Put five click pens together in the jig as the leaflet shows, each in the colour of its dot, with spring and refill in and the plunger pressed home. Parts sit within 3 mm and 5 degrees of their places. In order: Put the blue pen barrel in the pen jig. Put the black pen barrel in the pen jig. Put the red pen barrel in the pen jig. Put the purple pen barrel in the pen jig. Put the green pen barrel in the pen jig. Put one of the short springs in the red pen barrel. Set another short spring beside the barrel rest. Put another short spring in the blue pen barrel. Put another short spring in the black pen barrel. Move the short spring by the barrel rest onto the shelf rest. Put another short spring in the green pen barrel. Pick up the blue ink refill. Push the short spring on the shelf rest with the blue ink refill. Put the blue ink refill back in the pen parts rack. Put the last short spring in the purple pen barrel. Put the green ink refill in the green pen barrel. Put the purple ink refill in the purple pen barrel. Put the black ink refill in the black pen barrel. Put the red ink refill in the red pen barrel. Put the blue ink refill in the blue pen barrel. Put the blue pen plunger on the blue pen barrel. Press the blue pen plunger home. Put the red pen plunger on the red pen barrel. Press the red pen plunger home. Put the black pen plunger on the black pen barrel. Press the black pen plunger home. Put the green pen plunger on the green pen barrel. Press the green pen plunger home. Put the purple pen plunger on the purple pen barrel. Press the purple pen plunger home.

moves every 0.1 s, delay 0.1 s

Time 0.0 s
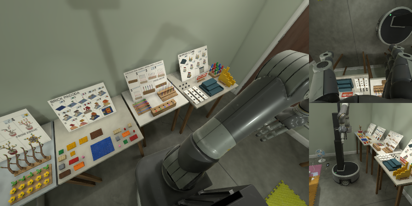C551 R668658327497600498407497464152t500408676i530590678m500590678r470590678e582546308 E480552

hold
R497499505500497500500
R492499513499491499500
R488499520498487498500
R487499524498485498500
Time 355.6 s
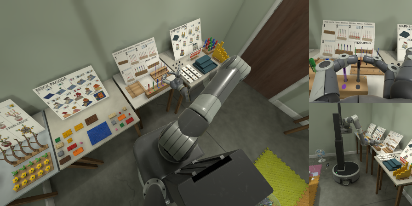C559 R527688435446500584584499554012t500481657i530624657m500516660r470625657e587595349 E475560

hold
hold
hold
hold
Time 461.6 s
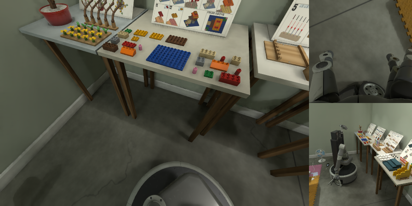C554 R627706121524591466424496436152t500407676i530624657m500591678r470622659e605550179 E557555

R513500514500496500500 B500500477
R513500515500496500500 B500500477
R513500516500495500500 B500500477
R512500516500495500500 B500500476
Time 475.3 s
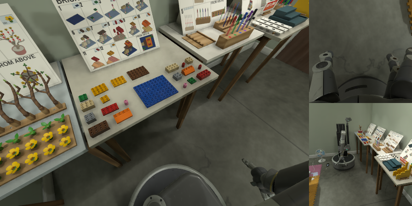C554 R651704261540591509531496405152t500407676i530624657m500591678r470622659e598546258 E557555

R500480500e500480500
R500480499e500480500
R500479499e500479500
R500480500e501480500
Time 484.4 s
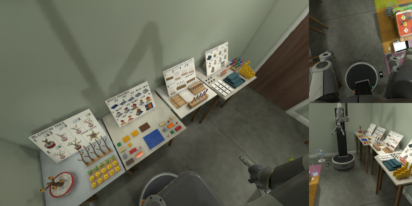C555 R649707268540591511535496407152t500407676i530624657m500591678r470622659e598547263 E555555

E389504
E366505
E352506
E347506
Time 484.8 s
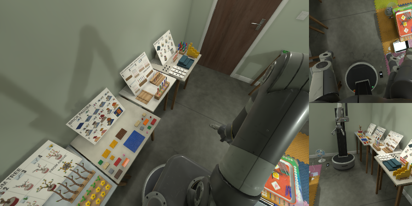C556 R616706334530591529575496434152t500407676i530624657m500591678r470622659e573547305 E527556

E353506
E369505
E394504
E427503
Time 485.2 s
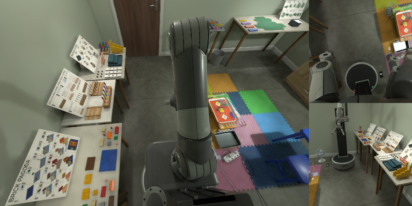C557 R536706383508591541599496490152t500407676i530624657m500591678r470622659e517546335 E491558

hold
hold
hold
hold
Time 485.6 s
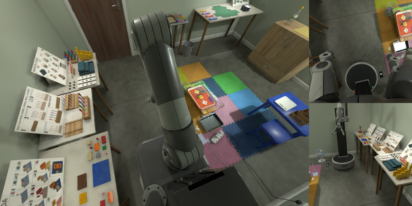C558 R507706387500591541600496509152t500407676i530624657m500591678r470622659e498546336 E480558

hold
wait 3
B504500501
B511500501
B517500500
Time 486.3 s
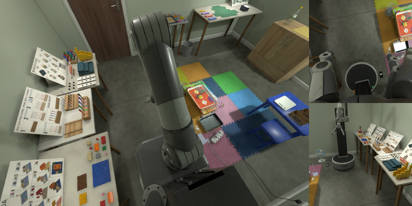C557 R506706387500591542599496509152t500407676i530624657m500591678r470622659e498546337 E480558

B523500499
B529500500
B535500500
B540500500
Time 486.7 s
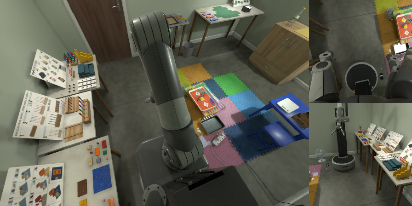C557 R506706387500591542600496509152t500407676i530624657m500591678r470622659e498546337 E480558

B545500500
B550500500
B555500500
B559500501
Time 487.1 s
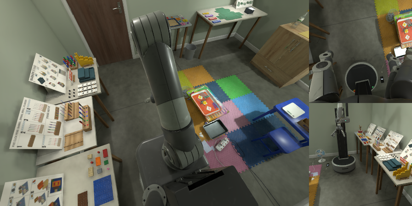C557 R506706387500591542599496509152t500407676i530624657m500591678r470622659e499546334 E480558

B562500501
B565500501
B568500501
B570500501
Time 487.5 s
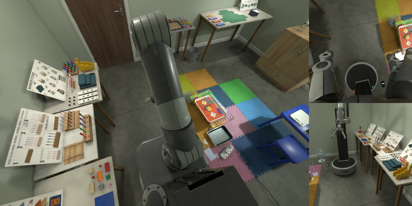C557 R507706387500591541599496509152t500407676i530624657m500591678r470622659e499546333 E480558

B571500501
B572500501
B573500501
B572500501
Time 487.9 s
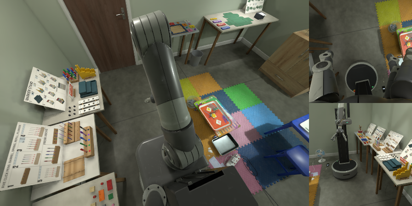C557 R507706387500591541599496509152t500407676i530624657m500591678r470622659e499546332 E480558

B572500501
B571500501
B569500501
B567500501
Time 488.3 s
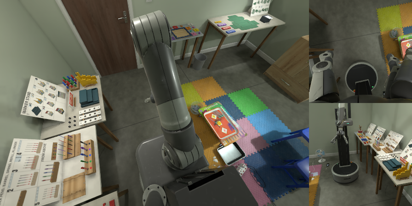C558 R507706387500591541599496509152t500407676i530624657m500591678r470622659e499546332 E480558

B564500501
B560500500
B557500500
B553500501
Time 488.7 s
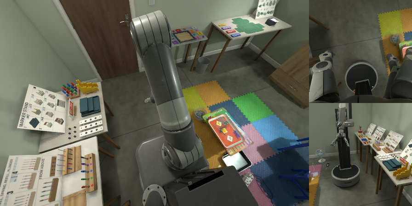C558 R507706387500591541599496509152t500407676i530624657m500591678r470622659e499546333 E480558

B548500501
B543500500
B538500500
B532500501
